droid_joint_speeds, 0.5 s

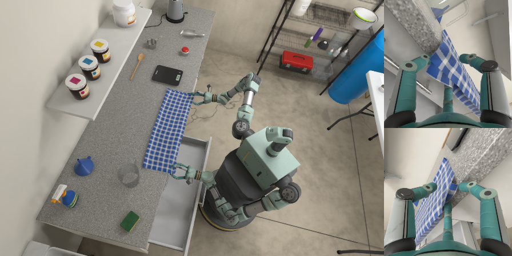R joints 75 142 -141 110 -73 -59 9, 45 -706 922, 74 -64 -18, -13 11 -98, 50, tips 0 -33 147, 29 16 147, -28 17 147. L joints 45 -5 -94 89 -36 -59 -70, 454 -289 898, 70 -71 8, -6 6 100, 49, tips 0 34 147, 27 -16 147, -28 -16 147. Torso joints 337. Camera 765 154 2348, -34 -38 -86, -84 53 10

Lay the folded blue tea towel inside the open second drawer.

[0.00, 0.00, 0.00, 0.00, 0.00, 0.00, 0.00, 0.65, 0.000, 0.000, 0.000, 0.000, 0.000, 0.000, 0.000, 0.000, 0.000, 0.01, 0.00, 0.01, 0.02, 0.05, -0.01, -0.04, 0.65, 0.000, -0.010, -0.002, -0.007, 0.005, -0.003, 0.011, 0.005, -0.002, 0.000]
